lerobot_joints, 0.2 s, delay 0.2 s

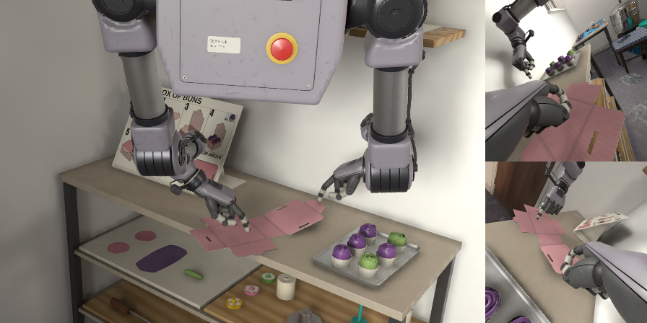R joints 12 8 81 44 -77 -75, 488 -226 93, 8 1 -100, 35 94 4, 0, tips 33 78 94, 26 110 121, 5 40 64, -11 38 58, -27 36 55. L joints 11 -5 68 42 -81 -96, 410 84 26, 0 -17 -99, 0 99 -17, 0, tips 33 -78 95, 26 -110 121, 5 -40 63, -11 -38 58, -27 -36 55. Torso joints 680. Base. Camera -981 -81 764, 93 8 -36, 11 -99 4
{"right_j1.pos": 11.8, "right_j2.pos": 7.9, "right_j3.pos": 81.2, "right_j4.pos": 44.0, "right_j5.pos": -77.4, "right_j6.pos": -75.0, "right_grip.pos": 0, "right_thumb_x.pos": 32.8, "right_thumb_y.pos": 77.9, "right_thumb_z.pos": 94.1, "right_index_x.pos": 26.5, "right_index_y.pos": 110.4, "right_index_z.pos": 120.8, "right_middle_x.pos": 5.0, "right_middle_y.pos": 40.2, "right_middle_z.pos": 63.9, "right_ring_x.pos": -11.3, "right_ring_y.pos": 37.7, "right_ring_z.pos": 58.3, "right_little_x.pos": -26.8, "right_little_y.pos": 36.1, "right_little_z.pos": 54.6, "left_j1.pos": 10.9, "left_j2.pos": -5.4, "left_j3.pos": 68.4, "left_j4.pos": 42.1, "left_j5.pos": -81.4, "left_j6.pos": -96.3, "left_grip.pos": 0, "left_thumb_x.pos": 32.7, "left_thumb_y.pos": -77.9, "left_thumb_z.pos": 94.9, "left_index_x.pos": 26.4, "left_index_y.pos": -109.9, "left_index_z.pos": 121.4, "left_middle_x.pos": 5.0, "left_middle_y.pos": -40.3, "left_middle_z.pos": 63.5, "left_ring_x.pos": -11.3, "left_ring_y.pos": -37.9, "left_ring_z.pos": 58.4, "left_little_x.pos": -26.8, "left_little_y.pos": -36.1, "left_little_z.pos": 54.6, "t1.pos": 680.0, "forward.pos": 0.0, "left.pos": 0.0, "turn_left.pos": 0.0}

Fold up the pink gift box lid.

{"right_j1.pos": 19.3, "right_j2.pos": 7.0, "right_j3.pos": 60.2, "right_j4.pos": 42.3, "right_j5.pos": -62.9, "right_j6.pos": -88.8, "right_grip.pos": 0, "right_thumb_x.pos": 33.1, "right_thumb_y.pos": 78.5, "right_thumb_z.pos": 94.1, "right_index_x.pos": 26.1, "right_index_y.pos": 111.2, "right_index_z.pos": 120.6, "right_middle_x.pos": 5.0, "right_middle_y.pos": 40.2, "right_middle_z.pos": 63.8, "right_ring_x.pos": -11.0, "right_ring_y.pos": 37.7, "right_ring_z.pos": 58.2, "right_little_x.pos": -26.4, "right_little_y.pos": 35.7, "right_little_z.pos": 55.4, "left_j1.pos": 11.0, "left_j2.pos": -5.4, "left_j3.pos": 68.2, "left_j4.pos": 42.3, "left_j5.pos": -81.4, "left_j6.pos": -96.4, "left_grip.pos": 0, "left_thumb_x.pos": 33.0, "left_thumb_y.pos": -78.2, "left_thumb_z.pos": 95.7, "left_index_x.pos": 26.8, "left_index_y.pos": -109.7, "left_index_z.pos": 121.1, "left_middle_x.pos": 5.0, "left_middle_y.pos": -40.3, "left_middle_z.pos": 63.4, "left_ring_x.pos": -11.1, "left_ring_y.pos": -38.0, "left_ring_z.pos": 58.3, "left_little_x.pos": -26.6, "left_little_y.pos": -36.3, "left_little_z.pos": 55.0, "t1.pos": 680.0, "forward.pos": 0.2, "left.pos": 0.1, "turn_left.pos": 0.0}
